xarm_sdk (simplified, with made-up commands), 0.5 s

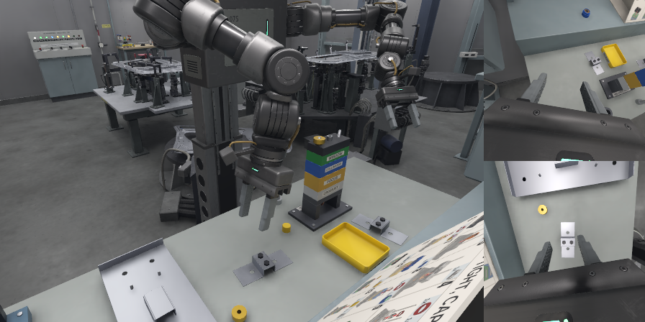R 585 -375 159, 1 -25 -97, -100 -6 0, 50. L 582 235 218, 62 -36 -70, -50 -86 0, 66. Base. Camera 953 -681 528, -71 54 -45, 61 79 -2
right.set_servo_cartesian([584.9, -374.8, 158.5, 179.8, -14.6, -86.7])
right.set_gripper_position(386)
left.set_servo_cartesian([581.6, 235.3, 217.7, 180.0, -45.4, -30.1])
left.set_gripper_position(510)
base.move(0.0, 0.0, 0.0)

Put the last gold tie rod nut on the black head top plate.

right.set_servo_cartesian([637.2, -447.2, 73.0, 180.2, -20.4, -67.2])
left.set_servo_cartesian([581.9, 235.1, 217.6, 180.0, -45.4, -30.3])
